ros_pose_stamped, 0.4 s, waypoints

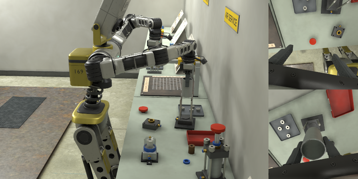R 481 114 251, 0 0 -100, -10 -100 0, 55. L 293 255 341, 0 0 -100, -29 -96 0, 110. Base. Camera 388 -1694 865, -10 93 -34, 99 11 0
right_pose: {position: {x: 0.4812, y: 0.1142, z: 0.2511}, orientation: {x: -0.999, y: 0.050, z: 0.000, w: 0.001}}
right_gripper: {position: 0.0547}
left_pose: {position: {x: 0.2932, y: 0.2552, z: 0.3408}, orientation: {x: -0.989, y: 0.149, z: 0.000, w: 0.000}}
left_gripper: {position: 0.1100}
base: {forward: 0.0000, left: 0.0000, turn_left: 0.000}

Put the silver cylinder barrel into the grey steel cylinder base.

right_pose: {position: {x: 0.4811, y: 0.1143, z: 0.1755}, orientation: {x: -0.999, y: 0.050, z: 0.000, w: 0.001}}
right_gripper: {position: 0.0446}
left_pose: {position: {x: 0.2933, y: 0.2552, z: 0.3408}, orientation: {x: -0.989, y: 0.149, z: 0.000, w: 0.000}}
